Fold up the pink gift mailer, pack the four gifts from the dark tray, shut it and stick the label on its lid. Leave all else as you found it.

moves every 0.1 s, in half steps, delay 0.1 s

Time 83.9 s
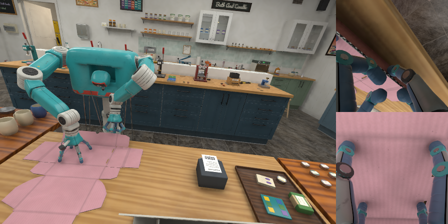C524 R389646409500600500427500569126t500427623i572500623m500573623r427500623e332558436 L428636445501593463496537593005t500499622i519500591m500481591r481500591e473541431

Rt500502500 L500486484
L499484478504500500500e502470500
L499484478504500500500t500495497
L499486478504500500500
L499488478504500500500t500495498
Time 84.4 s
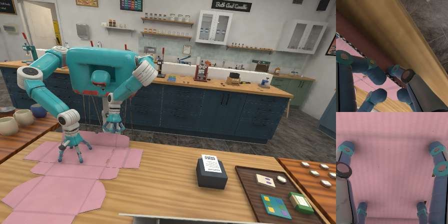C524 R389646409500600500427500569126t500427623i572500623m500572623r427500623e332558437 L428634441501594466496534594006t500500623i519500591m500481591r481500591e475535431

Ri497500502 L499488476504500500500
L499490476504500500500
L501494474504500500500
Rm500498501 L501496474504500500500
Ri497500501 L499496474504500500500
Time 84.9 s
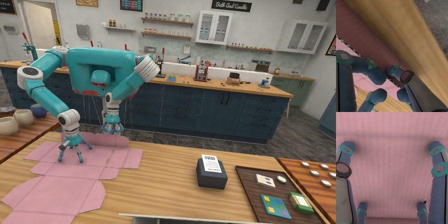C524 R389646409500600500427500569126t500427623i572500624m500572623r427500623e332558437 L428632436501596471496529596005t500499623i519500591m500481591r481500591e477531431

L499498476504500500500
Rr500500501 L499500476504500500500
L501502478504500500500t500497498
L501504476504500500500
L501504478504500500500t500498498
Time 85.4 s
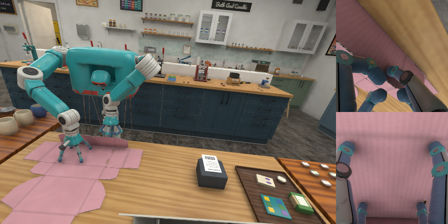C524 R389646409500600500427500569126t500427623i572500623m500572623r427500624e332558437 L428632430501597475496525597003t500497622i519500591m500481591r481500591e478529431

Rt500501501i498500501r501500500 L502502486t500499498
Lt500500499
Rm500499501
hold
L502498500
L504498510
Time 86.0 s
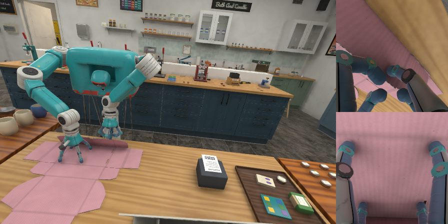C524 R389646409500600500427500569126t500427623i573500623m500572624r427500624e332558437 L428633428501597476496524597005t500499622i519500591m500481591r481500591e478529431

Rm500499500 L505496522t500499500
Ri498500500r501500499 L507496530
L505498534
L505498534t500500501
L503496534
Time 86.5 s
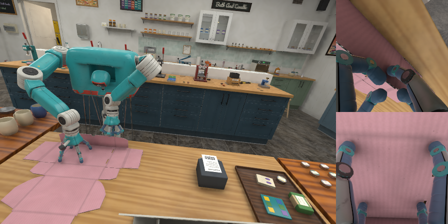C524 R390646409500600500427500569126t500427623i573500623m500573623r427500622e332558437 L429633435501597476496524597005t500499622i519500591m500481591r481500591e479531432

R498508504500500500500r500500501 L505498536
Ri498500501 L505500540t500500499e494508498
L505502540
Rt500501500r501500501 L503502538
L503502524
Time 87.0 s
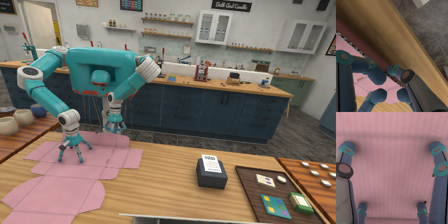C524 R389646409500600500427500569126t500427623i573500623m500573623r427500623e332558437 L431633445501597476496524597006t500500623i519500591m500481591r481500591e478534431

Lt500500501
L500498502
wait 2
Rr502500500
hold
Ri498500501
Ri498500502
Rt500502500
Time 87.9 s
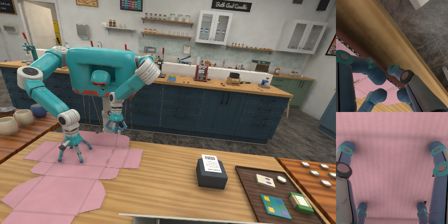C524 R390646409500600500427500569126t500427623i573500623m500573623r427500623e332558437 L431634447501597476496524597006t500500624i519500591m500481591r481500591e477535431

hold
Rr501500501
hold
Rt500501501
Ri498500500r502500501
R498500502
R498494500r502500501
R498488498
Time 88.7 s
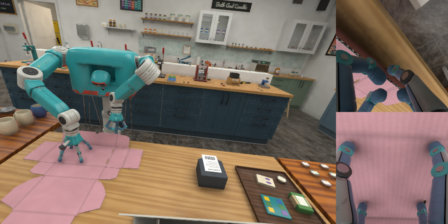C524 R389646408500600500427500569126t500428623i572500624m500572623r427500623e332557436 L431634447501597476496524597006t500500624i519500591m500481591r481500591e477535431

R498482494
R502484480500502500500t500499500i501500500m500501500r499500500
R503492464500504500500
R505494458500504500500
R503494456500504500500
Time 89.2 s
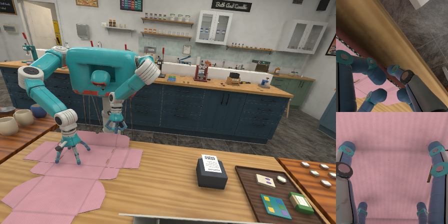C524 R390644401500600501429500570126t500427623i572500624m500573623r427500623e335558437 L431634447501597476496524597006t500500624i519500591m500481591r481500591e477535431

R505494456500504500500
R505496460498504500500
R503502476
R502506492
R500508500
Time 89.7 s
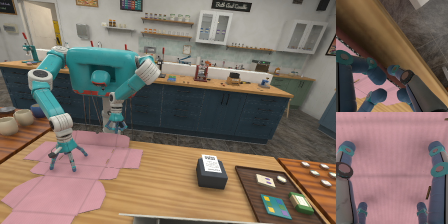C524 R391645393500600500430500572126t500427623i572500624m500573623r427500623e343561439 L431634447501597476496524597006t500500624i519500591m500481591r481500591e477535431

R500508502
R500508502500500500500
R500506502
R498506502m500499500
Rr501500500
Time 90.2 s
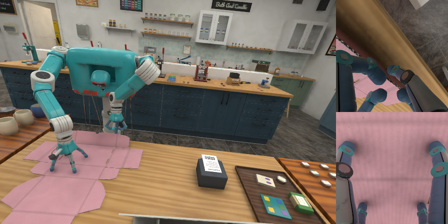C524 R391646393500600500430500572126t500427623i573500623m500574623r426500623e344562440 L431634447501597476496524597006t500500624i519500591m500481591r481500591e477535431

Ri500500499
hold
L500496498
Rm500498501 L496498490500502500500
Rr502500500 L492500480500506500500
Rt500501500m500497501 L491498476500508500500
Ri499500501 L491496476500506500500
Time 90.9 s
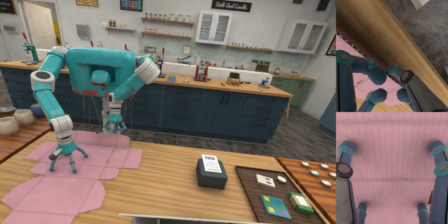C524 R391646393500600500430500572126t500427623i573500622m500574623r427500622e344562440 L429634443500597476500524597006t500500624i519500591m500481591r481500591e477534431

Rr502500501 L493492476
Rt500501500m500497501 L495490474t500500499
L499488474
Ri499500501 L499488474t500499499
L499492474502500500500
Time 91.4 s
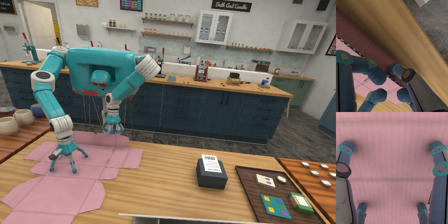C524 R391646393500600500431500572126t500427623i573500623m500573623r427500622e344562440 L429632437500597476501524597008t500502624i519500591m500481591r481500591e477530431

Rm500496502r503500502 L497494472504502500500t500497498
L499496472504500500500t500496498
L499496472504500500500
Rt500501501 L499500472504500500500t500496498
Ri498500500 L497504470504500500500
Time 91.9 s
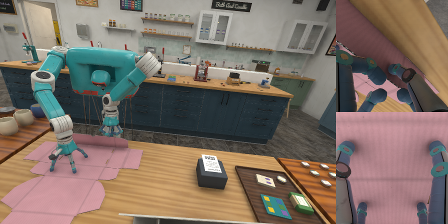C524 R391646393500600500431500572126t500427623i573500623m500573623r427500623e345562440 L428632430500598480501520598008t500502624i519500591m500481591r481500591e478527432

Rr503500501 L497504470504500500500t500496498e490494500
L499506472504500500500t500496498
Ri498500501 L499508476504500500500
Rt500502501 L499508476504500500500t500496498
L499512478504500500500
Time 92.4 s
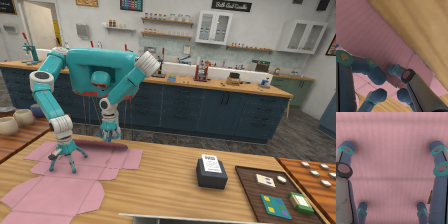C524 R390646393500600500431500572126t500427623i573500623m500573623r427500623e344563439 L428635423500599484501516599007t500501623i519500591m500481591r481500591e476527432

L500514480504500500500t500496498
L500514482504500500500
Ri497500501 L500512484504500500500t500496498
Rm500497501 L500516484504500500500t500496498
L500518484504500500500
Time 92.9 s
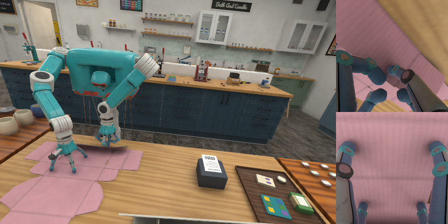C524 R390646393500600500431500572126t500427624i572500623m500572624r428500624e344563439 L428637419500599488501512599005t500498622i519500591m500481591r481500591e475530431

Rt500501500i498500501 L502514488
Rr501500500
L502508494500500500500t500501500
Rm500499500r500500499 Lt500501501
Lt500502501
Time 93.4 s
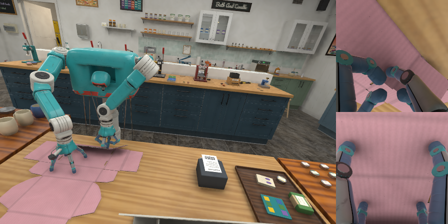C524 R390646393500600500431500572126t500428623i573500623m500572623r429500623e344563439 L428638418499599490501510599003t500497621i519500591m500481591r481500591e476531431

Rr499500500 L502506496
L502496504t500502502
L502486512496500498500t500502502
Rm500499501r499500500 L502480518t500503502
L503478524496500500500
L503480530494500500500
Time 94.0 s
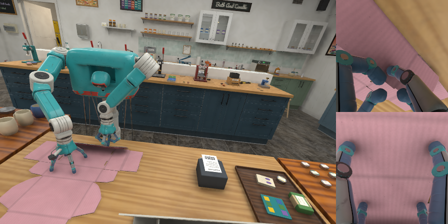C524 R390646393500600500431500572126t500428623i572500623m500572623r428500623e343563439 L428635421500599487502513599005t500499623i519500591m500481591r481500591e476527432

L503484534t500502501
L503488534496500500500t500501501
Ri499500501 L505490532496500500500
Rr498500500 L503496540496500500500
L503502546496500500500
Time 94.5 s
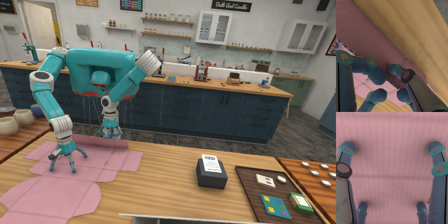C524 R390646393500600500431500572126t500428623i573500623m500572623r428500623e343563439 L429632430500599483502517599008t500502625i519500591m500481591r481500591e478526432

Rm500499500 L503506550494500500500t500499499
Rt500500499i499500500 L503506546t500499499
Rt500499500r498500499 L501504528498500500500t500499499
hold
Ri499500500
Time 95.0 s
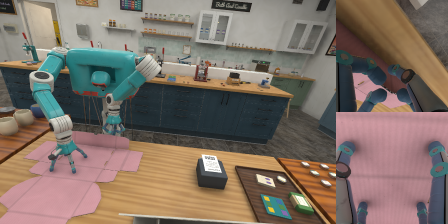C524 R390646393500600500431500572126t500427623i572500623m500572623r428500624e343563439 L429634439500598479502521598006t500500623i519500591m500481591r481500591e478531431

Rm500500501r498500499
Ri499500500
Rt500501500
Rr498500498
Rm500499500 L502498500
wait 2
Rm500499500
